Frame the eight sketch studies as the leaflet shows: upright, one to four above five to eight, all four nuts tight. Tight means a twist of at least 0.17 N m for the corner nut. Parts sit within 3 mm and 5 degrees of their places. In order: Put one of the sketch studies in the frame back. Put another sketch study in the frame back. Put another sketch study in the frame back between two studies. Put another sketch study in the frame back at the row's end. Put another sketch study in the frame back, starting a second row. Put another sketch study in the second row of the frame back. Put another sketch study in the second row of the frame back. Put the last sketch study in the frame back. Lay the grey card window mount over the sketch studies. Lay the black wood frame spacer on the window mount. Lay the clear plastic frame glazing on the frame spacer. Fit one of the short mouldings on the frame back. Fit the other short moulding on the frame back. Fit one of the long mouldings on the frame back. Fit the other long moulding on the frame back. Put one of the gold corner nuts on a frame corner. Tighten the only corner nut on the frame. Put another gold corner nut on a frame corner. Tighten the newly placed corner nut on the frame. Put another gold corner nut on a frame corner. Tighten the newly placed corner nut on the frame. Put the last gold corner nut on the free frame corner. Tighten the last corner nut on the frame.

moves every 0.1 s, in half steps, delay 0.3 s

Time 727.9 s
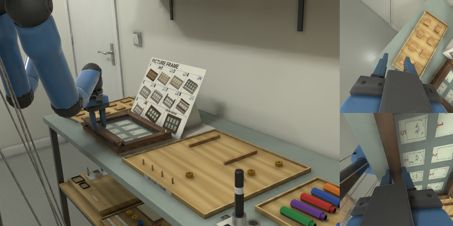C518 R420640641503600499584498554030e413588562 L365609727525582551590500456046e350598626

R500502498
R500502498498500498500
hold
R500498500
hold
R500500500500500500500
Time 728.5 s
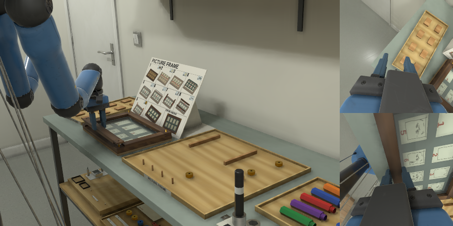C518 R420640641503600498584499554031e413588562 L365609727525582551590500456046e350598626

hold
hold
hold
R498498498498500498500
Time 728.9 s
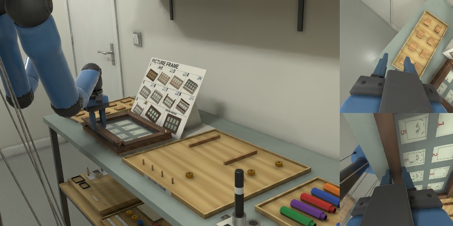C518 R420640641503600498584499554030e413588562 L365609727525582551590500456046e350598626

hold
R498500498
R498500498500498500500
R498500498
hold
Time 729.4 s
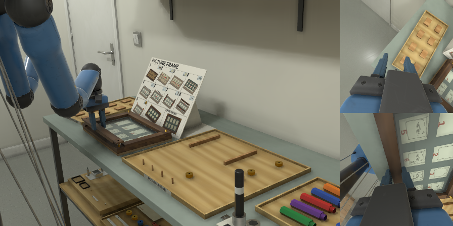C518 R420640640503600497584499554030e413588562 L365609727525582551590500456046e350598626

R498502500
hold
R498502498
R500502500
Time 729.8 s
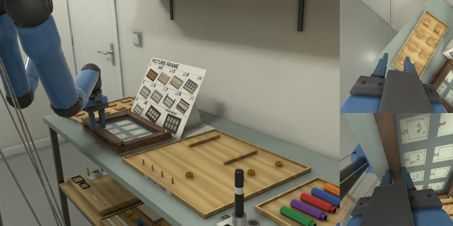C518 R419641640503600498584498554030e412588562 L365609727525582551590500456046e350598626

R500498500500500500500
hold
hold
hold
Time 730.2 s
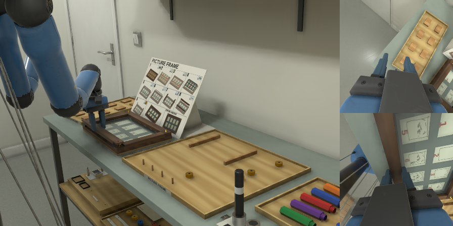C518 R419641641504600497584498554030e412588562 L365609727525582551590500456046e350598626

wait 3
R500500500500498502500
R502502500
R500504500
hold
R498502500
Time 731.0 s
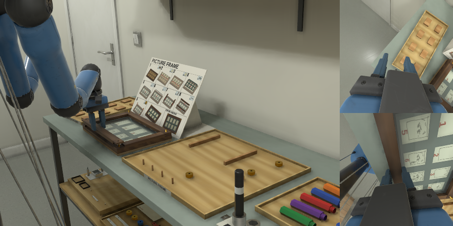C518 R419641641503600497584499554030e412588563 L365609727525582551590500456046e350598626

hold
R500502500
R500504500
hold
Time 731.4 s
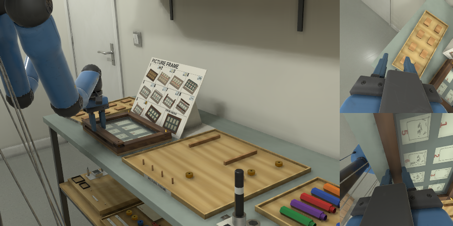C518 R420642641503600498584499554030e413588563 L365609727525582551590500456046e350598626

R500502500
hold
hold
hold
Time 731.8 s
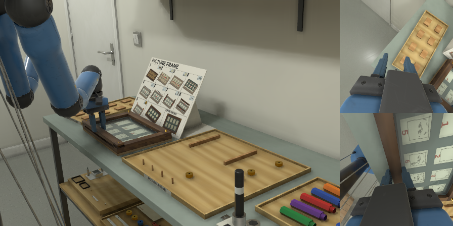C518 R420642641503600497584499554030e413588563 L365609727525582551590500456046e350598626

hold
R498498498502500500500
R498500498
R498502498500502500500
R498504498
R498504498
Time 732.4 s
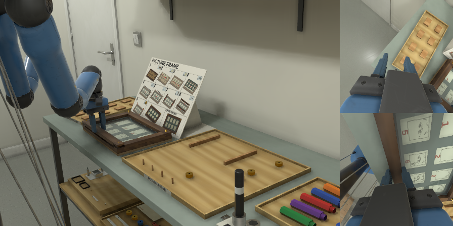C518 R419643641503600498584499554030e413588562 L365609727525582551590500456046e350598626

R498504498
R498504498
R498504498
R500498500500500500500
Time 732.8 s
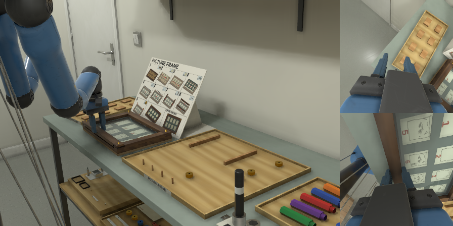C518 R419643641503600498584498554030e412588562 L365609727525582551590500456046e350598626

R498496498
hold
hold
hold
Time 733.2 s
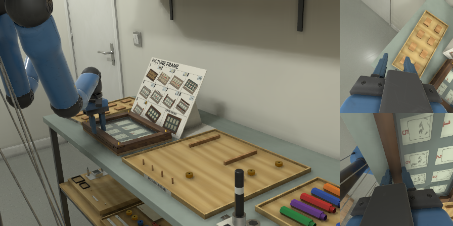C518 R419644641503600498584498554030e412588562 L365609727525582551590500456046e350598626

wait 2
R500500498
hold
R500502498
R500502500
R500504500
hold
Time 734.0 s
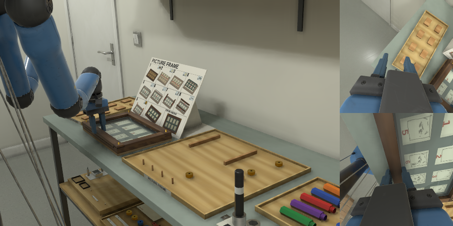C518 R419644641503600498584498554030e412589562 L365609727525582551590500456046e350598626

R500502500
R500504500
hold
R500500500
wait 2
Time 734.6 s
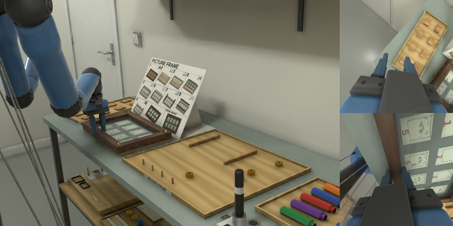C518 R419645641503600498584498554030e412588562 L365609727525582551590500456046e350598626

hold
hold
hold
R500500500500500500514
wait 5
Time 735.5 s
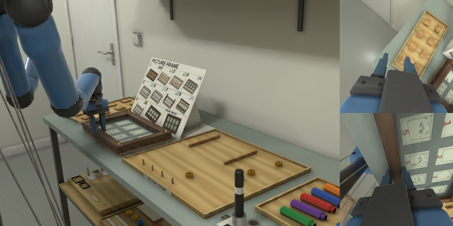C518 R419645641503600498584498554030e412588562 L365609727525582551590500456046e350598626

R500492500
R498472500
R504456496500502500493
R523450484
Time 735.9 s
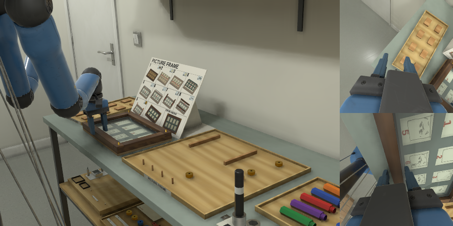C518 R419644641503600498584498554044e412588562 L365609727525582551590500456046e350598626

R542460469500500502500
R557482456
R568500449
R570506447
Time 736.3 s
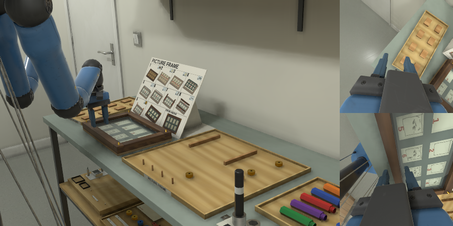C518 R423635638503600498585498553044e413589561 L365609727525582551590500456046e350598626

R568504445
R564500443
R564498441500502500500
R564500443
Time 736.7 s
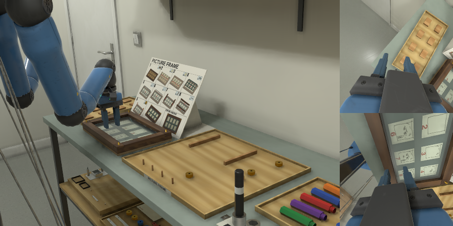C518 R437635627502600499585499553037e417593553 L365609727525582551590500456046e350598626

R566502445
R566502445
R566500445
R564500445
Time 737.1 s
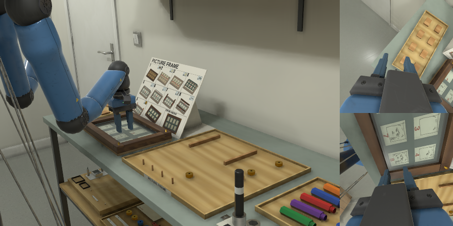C518 R452635614501600499585499553037e420595544 L365609727525582551590500456046e350598626

R562498445500502500500
R562498447
R564500447
R564502445
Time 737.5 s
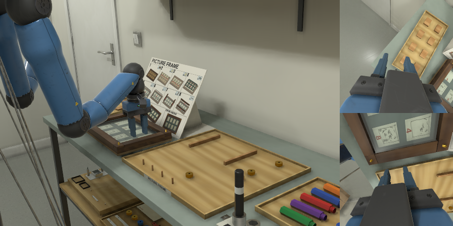C518 R466635601501600499585499552037e423597538 L365609727525582551590500456046e350598626

R566504445
R566506447
R566506449
R566506449500502500500
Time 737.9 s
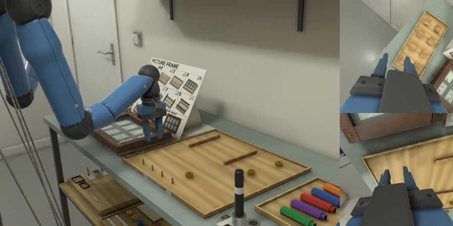C518 R480635589501600499585500552037e426597535 L365609727525582551590500456046e350598626

R566502449
R564502449
R566500449
R568500445
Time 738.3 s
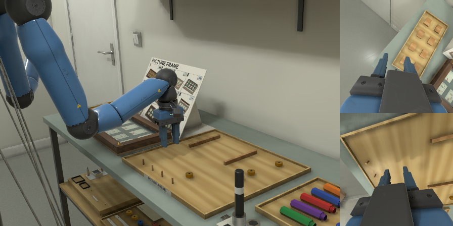C518 R495636577500600499586500551037e431596533 L365609727525582551590500456046e350598626

R566500441500500500500
R564502439
R564502441
R562502443500502500500
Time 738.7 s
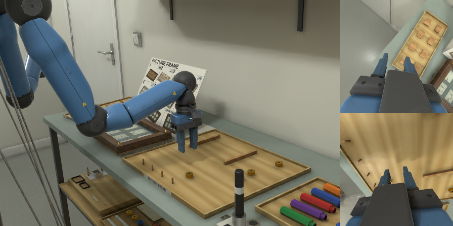C518 R510637565500600499586500551037e438594532 L365609727525582551590500456046e350598626

R564500445
R568498445
R568498447
R566498449
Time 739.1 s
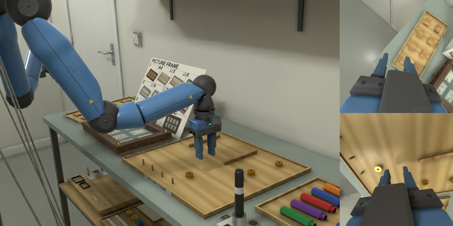C518 R524637552500600500586500550037e447591530 L365609727525582551590500456046e350598626

R563504451
R557522456
R544538467
R523542486
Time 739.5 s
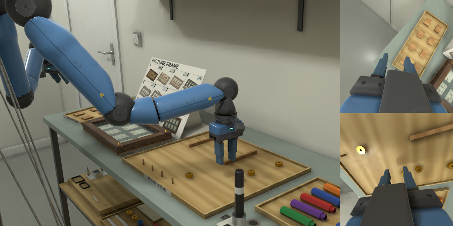C518 R539637540500600500586500550037e459585527 L365609727525582551590500456046e350598626

R506532500
R498516502
hold
R500500500502500500500
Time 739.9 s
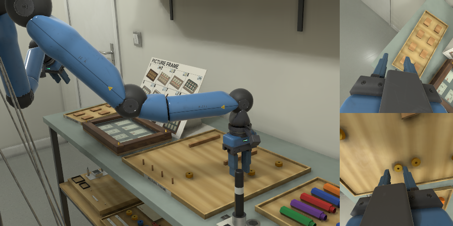C518 R547645534499600500586501550037e468578525 L366609727525582551590500456046e350598626

hold
hold
R500500502
R500502504
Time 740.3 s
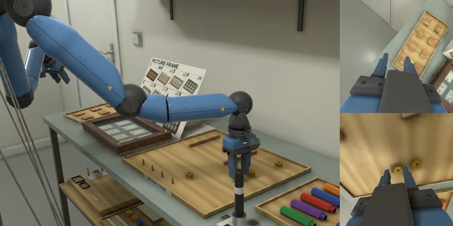C518 R547646534500600501586500550037e468578525 L365609727525582551590500456046e350598626

R502504506
R505506508
R504508506
R502510502
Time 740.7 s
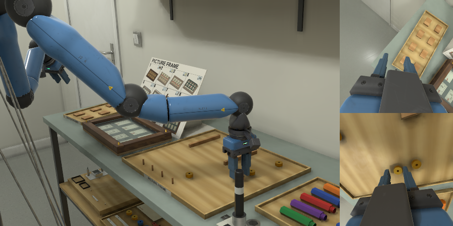C518 R547647535500600501586500550037e468578525 L365609727525582551590500456046e350598626

R500510500
R498508500
hold
hold
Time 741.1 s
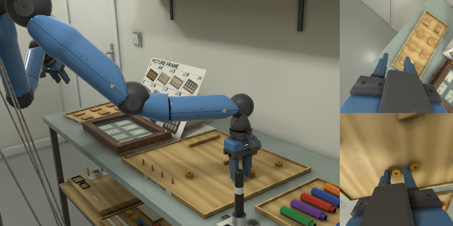C518 R548649536500600501586500550037e470577525 L365609727525582551590500456046e350598626

R500500498
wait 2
R500500498
R500502498
hold
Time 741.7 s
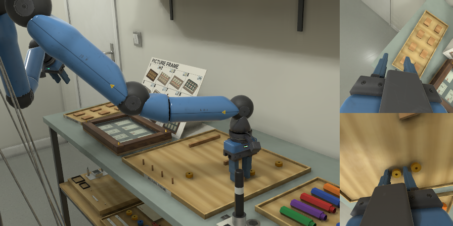C518 R548650536500600501586500550037e470577525 L365609727525582551590500456046e350598626

hold
R500498500500500500463
hold
hold
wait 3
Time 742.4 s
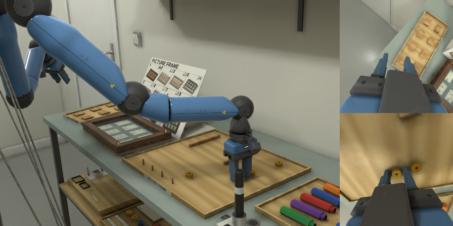C518 R548650535500600501586500550037e470577525 L365609727525582551590500456046e350598626

hold
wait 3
R498478500
R496454500
R490438503500498500500
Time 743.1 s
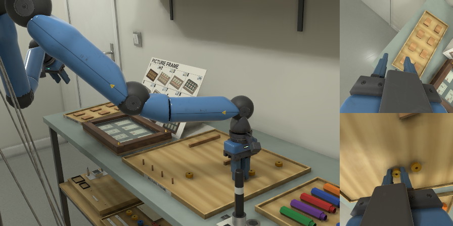C518 R548650535500600501586500550024e470577525 L365609727525582551590500456046e350598626

R480434507500492500500
R458458525500480500500
R439486543500470502500
R430500553498466502500
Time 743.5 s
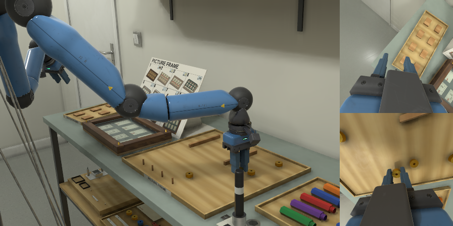C518 R547641536500600501586499551024e467579525 L365609727524582551590500456046e350598626

R430502555500466500500
R426502552500466500500
R423498548500466502500
R423498548500466502500
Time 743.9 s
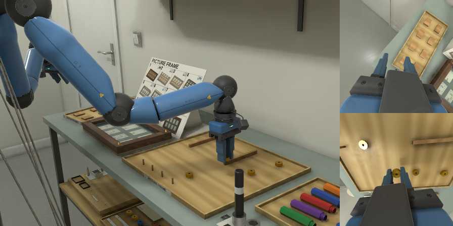C518 R535636544500600500574500567024e457586528 L365609727524582551590500456046e350598626

R423500548500466502500
R425500546500466500500
R425502544502464500500
R425502544500466502500
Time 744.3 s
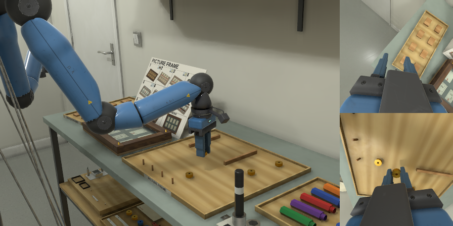C518 R518636555500600500554500584024e444592530 L365609727524582551590500456046e350598626

R427502546500466502500
R427500546500466500500
R423498546500466500500
R421498546502466502500
